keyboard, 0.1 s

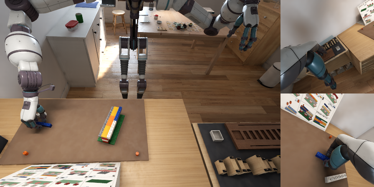R -513 711 386, 0 100 0, -15 0 -99, 7, tips 21 39 153, 24 78 155, 9 54 93. L 552 335 721, 0 100 0, -6 0 100, 119, tips 21 13 152, 30 -130 154, 6 -130 154. Base. Camera 748, 4 74 67, 100 -6 0

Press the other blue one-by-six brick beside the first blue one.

R> x1
